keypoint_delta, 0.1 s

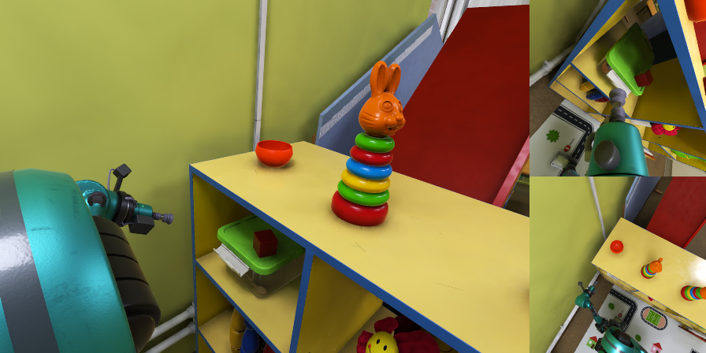R -184 342 520, 64 51 58, 62 -79 1, 40. Camera 1166, 3 40 92, 100 -7 0

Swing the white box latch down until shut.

R518548501490495514482489526
